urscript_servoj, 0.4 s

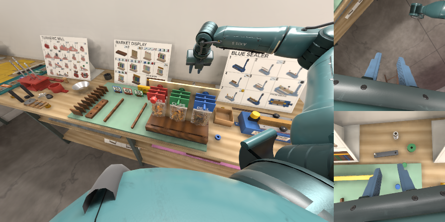R joints 116 59 -115 95 -104 73 -115, 566 -387 204, 44 -23 -87, -46 -89 0, 34. L joints -4 133 18 107 135 -87 -67, 364 339 333, 0 0 -100, -100 3 0, 34. Torso joints 353. Base. Head -23 46. Camera 103 -31 481, 64 -27 -72, -39 -92 0
servoj([2.0229, 1.0309, -2.0023, 1.6602, -1.8164, 1.2697, -2.0022]) # right
rq_move(176) # right
servoj([-0.0707, 2.3290, 0.3079, 1.8666, 2.3502, -1.5155, -1.1757]) # left
rq_move(176) # left
set_torso([0.353])
set_base([0.000, 0.000, 0.0000])
set_head([-0.3993, 0.8053])

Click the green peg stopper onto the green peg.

servoj([1.9916, 1.0519, -2.0166, 1.6844, -1.8555, 1.2472, -1.9551]) # right
servoj([-0.0718, 2.3308, 0.3094, 1.8662, 2.3513, -1.5154, -1.1749]) # left
set_base([0.000, 0.000, -0.0003])
set_head([-0.4053, 0.8044])
